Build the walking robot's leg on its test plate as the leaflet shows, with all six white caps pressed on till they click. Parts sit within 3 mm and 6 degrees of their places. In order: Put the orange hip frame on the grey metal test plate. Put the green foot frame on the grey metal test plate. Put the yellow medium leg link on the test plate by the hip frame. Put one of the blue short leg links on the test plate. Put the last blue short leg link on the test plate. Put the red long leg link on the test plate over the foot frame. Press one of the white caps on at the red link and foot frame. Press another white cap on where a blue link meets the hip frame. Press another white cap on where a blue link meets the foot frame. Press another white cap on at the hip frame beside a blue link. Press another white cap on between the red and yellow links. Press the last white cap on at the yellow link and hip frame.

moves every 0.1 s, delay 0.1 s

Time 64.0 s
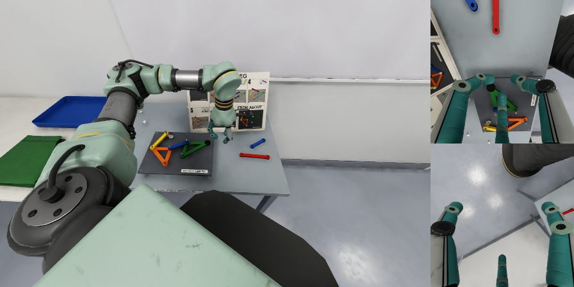C550 R611559264500600500461500592142t500418647i571541647m429541647e635528205 L506609350500600500543500410034t500525647i522488647m479487647e435553351 E533550

hold
hold
hold
hold
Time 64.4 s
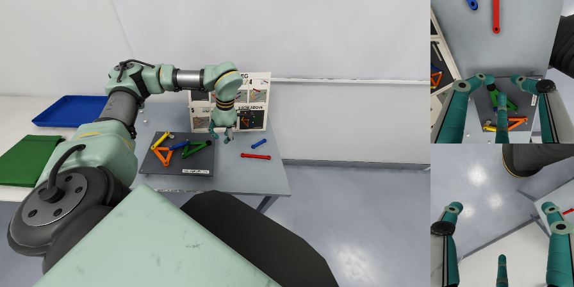C550 R612559264500600500461500592142t500418647i571541647m429541647e636528204 L507609350500600499543500410034t500525647i522488647m479487647e437553351 E533550

hold
hold
hold
hold
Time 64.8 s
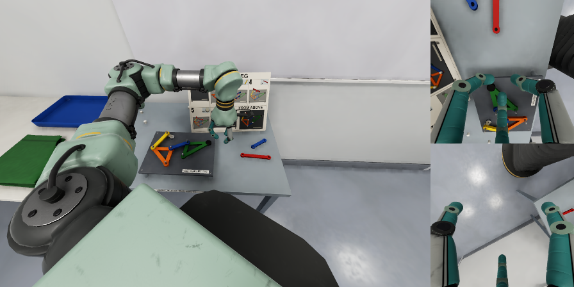C550 R612559264500600500461500592142t500418647i571541647m429541647e636528204 L507609350500600500543500410034t500525647i522488647m479487647e437553351 E533550

L510500504500499500500
L522502509
L540504517500497500500
L555506523500496500500
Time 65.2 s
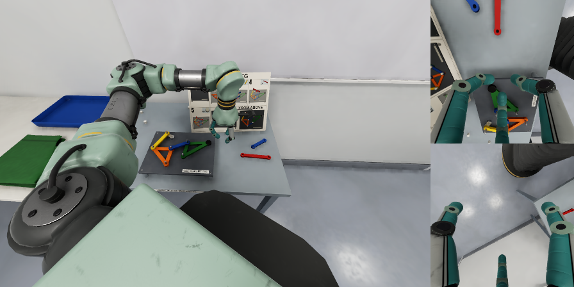C550 R612559264500600500461500592142t500418647i571541647m429541647e636528204 L509609351500600499544500410034t500525647i522488647m479487647e439553352 E533550

L566508529501496500500
L573511531501495500500
L574517532501495500500
L573523531501495499500
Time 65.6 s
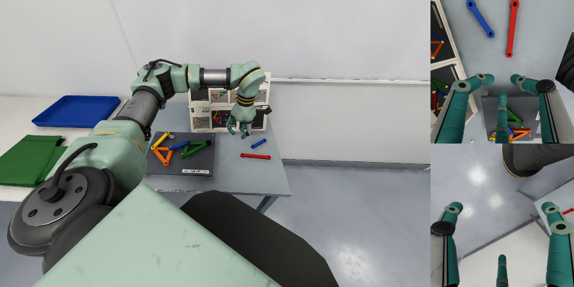C550 R612559264500600500461500592142t500418647i571541647m429541647e636528204 L528612360499600499548499412034t500525647i522488647m479487647e458553353 E533550

L565534528501496499500
L555542524501496499500
L537545516
L522540510501497499500
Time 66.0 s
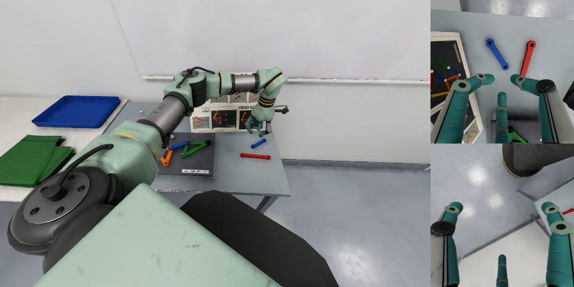C550 R612559264500600500461500592142t500418647i571541647m429541647e635528204 L550622369499600499552499415034t500525647i522488647m479487647e482558349 E533550

L509527504
hold
L499505500
hold
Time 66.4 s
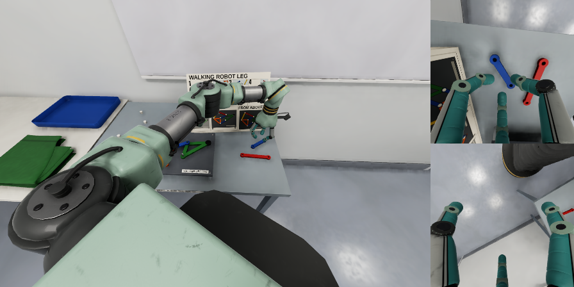C550 R612559264500600500461500592142t500418647i571541647m429541647e635528204 L555632372500600499554500416034t500525647i522488647m479487647e490564346 E533550

hold
hold
hold
hold
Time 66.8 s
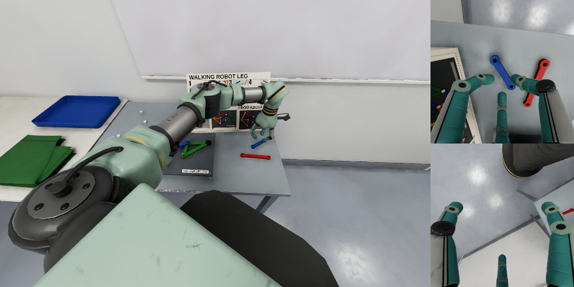C550 R612559264500600500461500592142t500418647i571541647m429541647e635528204 L556633372500600500554500416034t500525647i522488647m479487647e490565346 E533550

hold
L497498499
hold
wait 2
L498504500
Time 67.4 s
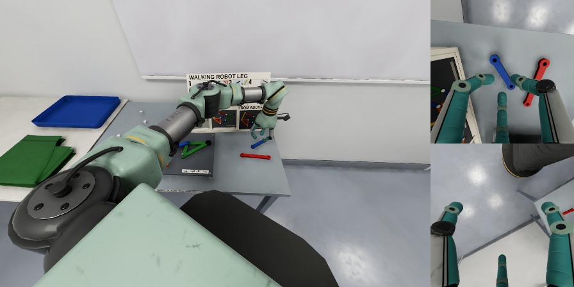C550 R612559264500600500461500592142t500418647i571541647m429541647e635528204 L555633372500600500554500416034t500525647i522488647m479487647e490565346 E533550

L497509501
L497516501
L498519500
L499520499501500500500
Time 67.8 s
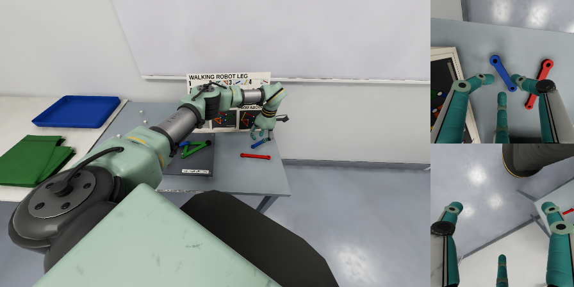C550 R612559264500600500461500592142t500418647i571541647m429541647e635528204 L555636372500600500554500416034t500525647i522488647m479487647e490566345 E533550

L499518499t500499500i499500500m500501500e506517494
L499514499t500496499i495503498m505503498
L498510499t500497500i498501500m502501500
L498506500t500497499i496502499m504502499
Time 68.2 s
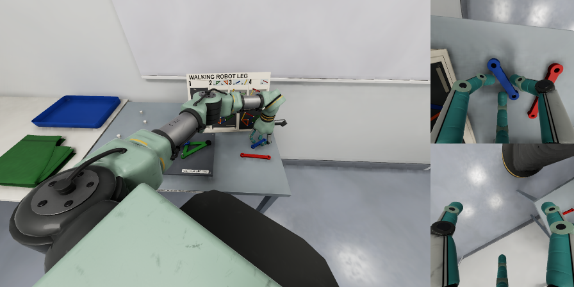C550 R612559264500600500461500592142t500418647i571541647m429541647e635528204 L555641372500600500554500416031t500524646i520488646m480488646e491570344 E533550

L498504500t500501501i501499501m499499501
Lt500501500
Lm499499501
Lt500497500i497502500m503502500
hold
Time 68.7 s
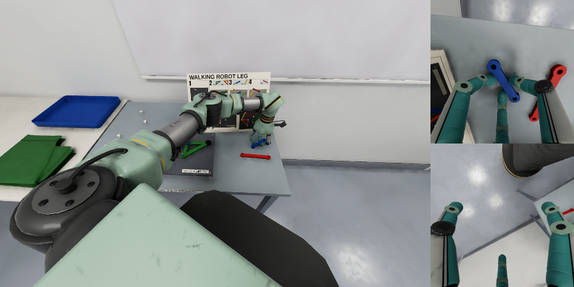C550 R612559264500600500461500592142t500418647i571541647m429541647e635528204 L555643373500600500554500416027t500522646i518489646m482489646e491572344 E533550

Lt500496500i496502500m504502500
Lt500501500i496503500m501501500
Li496503500m499500500
Li495503500
Lt500498499i499501499m502501499
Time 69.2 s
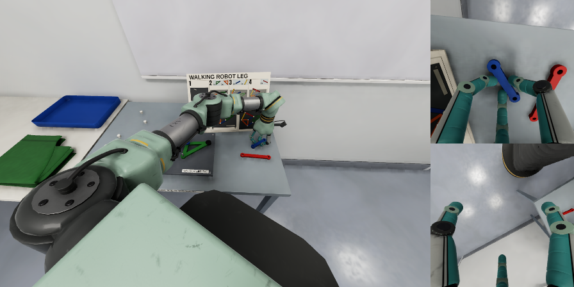C550 R612559264500600500461500592142t500418647i571541647m429541647e635528204 L555643373500600501554501416023t500521647i515491647m483490647e491572344 E533550

Lt500494498i496503497m506503497
Lm506503498
Lt500496499m503503499
Li498503499
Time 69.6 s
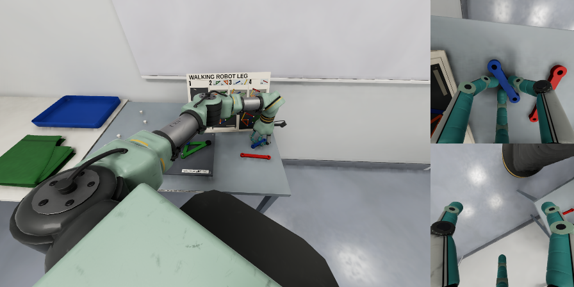C550 R612559264500600500461500592142t500418647i571541647m429541647e635528204 L555643373500600501554500416018t500520646i513492646m486491645e491572344 E533550

hold
hold
L497492499
L497482499
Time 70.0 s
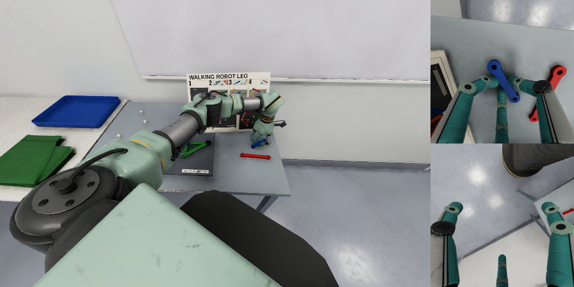C550 R612559264500600500461500592142t500418647i571541647m429541647e635528204 L555643373500600500554500416018t500520646i513491646m486491646e491572344 E533550

L494464498
L489450496t500495498i499504499m500503499
L474442491
L458443485
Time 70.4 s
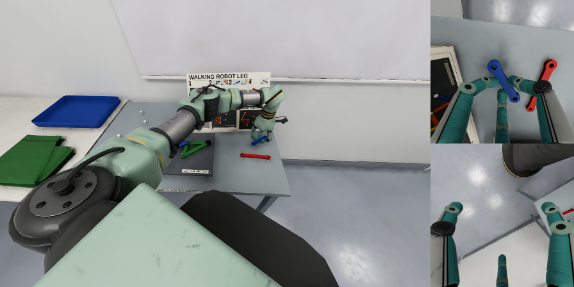C550 R612559264500600500461500592142t500418647i571541647m429541647e635528204 L554635372500600501554500416018t500520646i513492646m486492645e488567346 E533550

L441454480499501500500
L430468476
L423482473e424494510
L421491472e422500504
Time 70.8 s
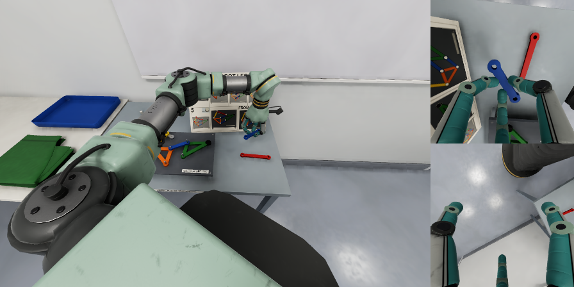C550 R612559264500600500461500592142t500418647i571541647m429541647e635528204 L542621368500600501554501416018t500520646i513492646m486492645e470557352 E533550

L419496471e420504498
L419498471
L419499471
L419500471499501501500
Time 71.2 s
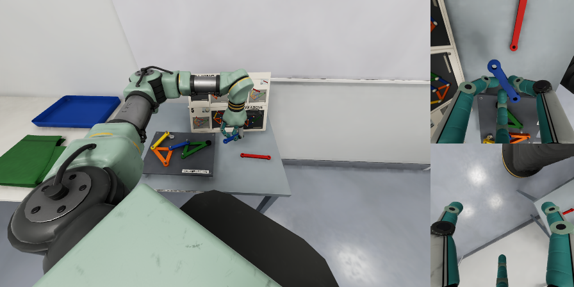C550 R612559264500600500461500592142t500418647i571541647m429541647e636528204 L515618358501600501553500416018t500520646i513492646m486492645e444558352 E533550

L419500471
L419500471
L420499472
L421499472
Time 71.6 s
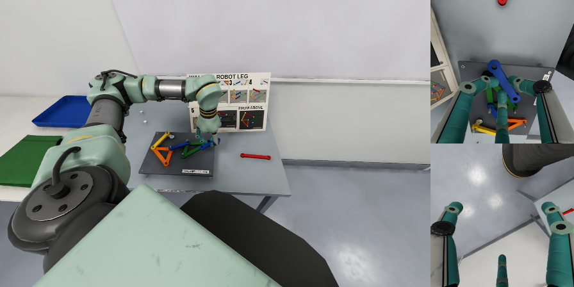C550 R612559264500600500461500592142t500418647i571541647m429541647e636528204 L490618350500600500553500415018t500520646i513492646m486492645e419557345 E533550

L423499472500501500500
L428501473
L442505478
L458509484
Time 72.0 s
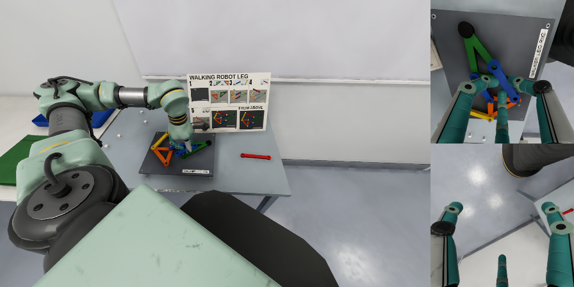C550 R612559264500600500461500592142t500418647i571541647m429541647e636528204 L466618341501600501552500415018t500520646i513492646m486492645e396555330 E533550

L475508490
hold
hold
Li499504499m499503500
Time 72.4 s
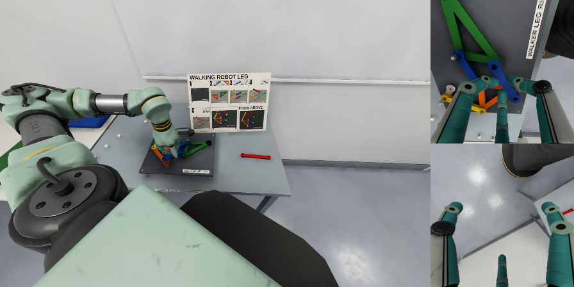C550 R612559264500600500461500592142t500418647i571541647m429541647e636528205 L455621338500600500552500415018t500520646i513492646m486492645e387554321 E533550

hold
hold
Lt500496499i497502499m504501499
hold
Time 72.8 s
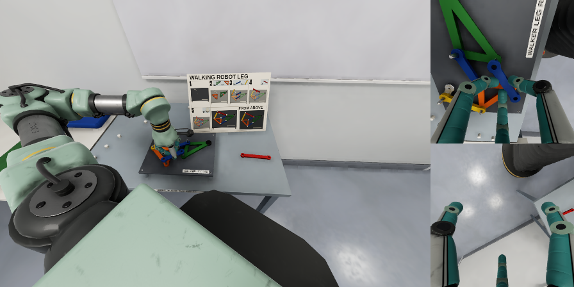C550 R612559264500600500461500592142t500418647i571541647m429541647e636528204 L455621337500600500552500415019t500520646i513492646m485492646e386554321 E533550

L501499499
hold
Li497503498m501503499
hold
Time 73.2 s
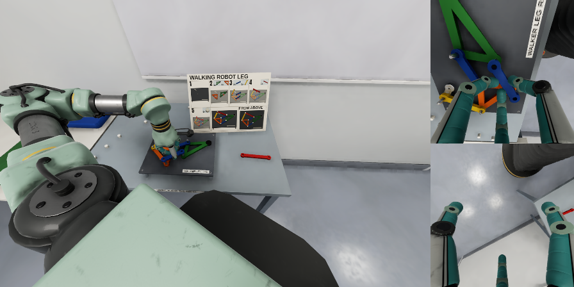C550 R612559264500600500461500592142t500418647i571541647m429541647e636528204 L455621337500600500552500415017t500520647i512491646m488491645e387555321 E533550

hold
L501501499
L501503499
L501505499
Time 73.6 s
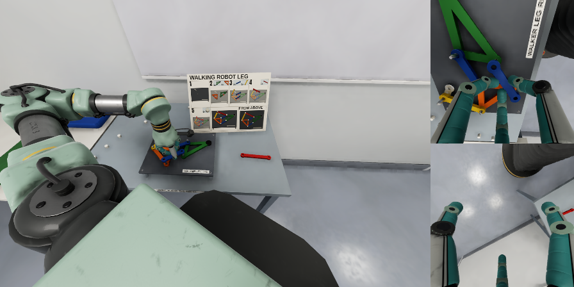C550 R612559264500600500461500592142t500418647i571541647m429541647e636528204 L455621337500600500552500415017t500520647i512492646m487492645e387555321 E533550

L500505499
L500505499
L500505499
L500506499
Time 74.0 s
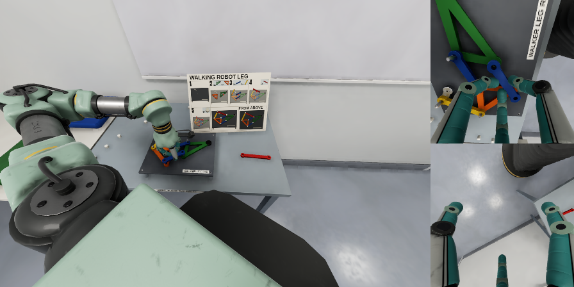C550 R612559264500600500461500592142t500418647i571541647m429541647e636528204 L455623337500600500552500415017t500520647i512492645m487492645e387555322 E533550

L500506499
L500507499
L499507499t500496498i499503499m502501499
L499506499
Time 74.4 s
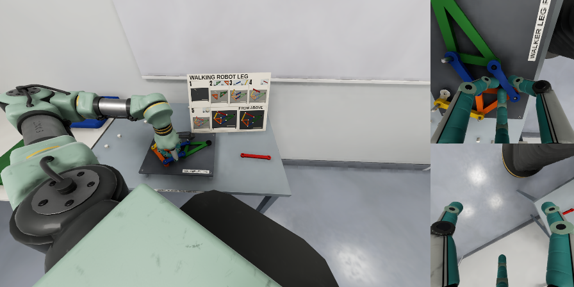C550 R612559264500600500461500592142t500418647i571541647m429541647e636528204 L455625337500600500552500415017t500520647i511492645m487492645e387555322 E533550

L499505499
hold
hold
hold
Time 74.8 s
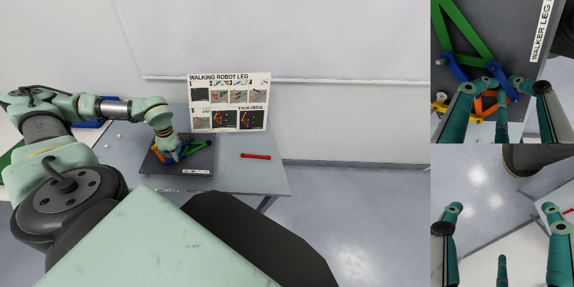C550 R612559264500600500461500592142t500418647i571541647m429541647e636528204 L455627337500600500552500415017t500520646i512492645m488491645e387556322 E533550

L500499499
hold
hold
Lt500497499i499502499m500502499
L500498499499500500500t500500499i503500500m496500500
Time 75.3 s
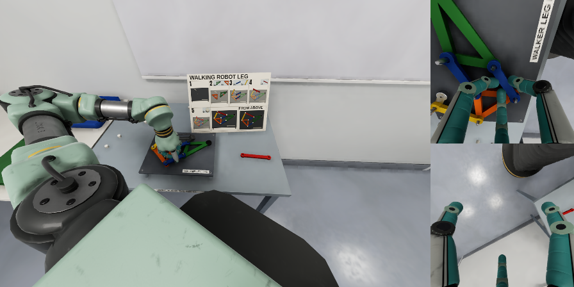C550 R612559264500600500461500592142t500418647i571541647m429541647e636528204 L455628337500600500552500415017t500520646i512492645m488491645e388556322 E533550

Lt500504500i508497501m492497501
Lt500505500i509496501m491496501
Li508496501m493497501
Li504498501
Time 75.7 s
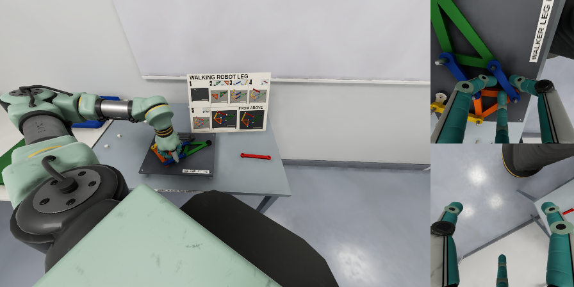C550 R612559264500600500461500592142t500418647i571541647m429541647e636528204 L455627337500600499552499415028t500524646i518489646m481489646e388556322 E533550

hold
hold
L500489499m500500501
L503478499501498500500
L518470501501489500500
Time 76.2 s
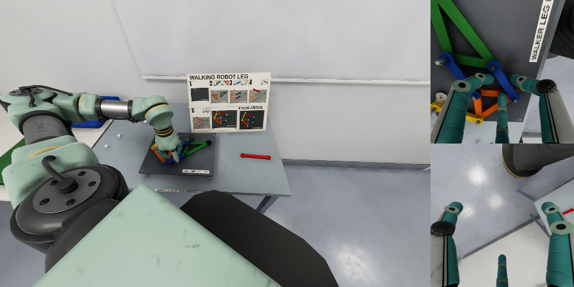C550 R612559264500600500461500592142t500418647i571541647m429541647e636528204 L455627337500600499552499415035t500525646i522487647m478487646e388556322 E533550

L536469503500478500500
L556475506500464500500
L569483508500453500500
L577490508500446500500
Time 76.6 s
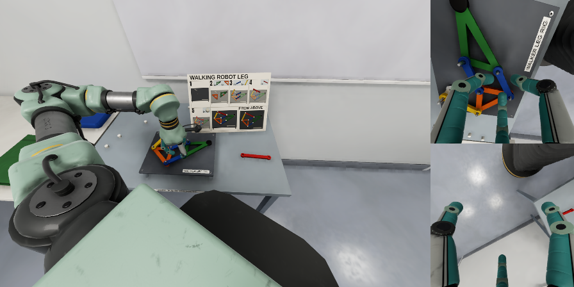C550 R612559264500600500461500592142t500418647i571541647m429541647e636528205 L464618339500600500567500426035t500525646i522487647m478487647e395556329 E533550

L579494508500443500500e579511547
L580497507500442500500e583513540
L580497508500442500500e584516532
L580498508500442500500e584517525
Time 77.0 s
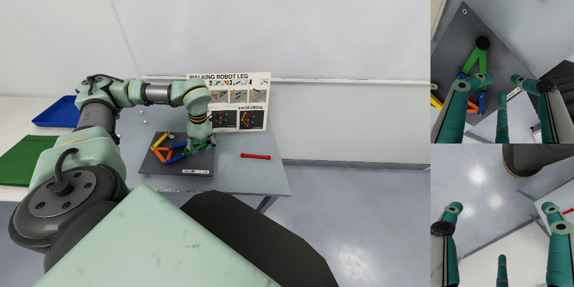C550 R612559264500600500461500592142t500418647i571541647m429541647e636528204 L485616341500600499595500469035t500525646i522487647m478487647e418559344 E533550

L580499507500442500500
L580500507501441500500
L580502508501441500500
L579507508501441499500
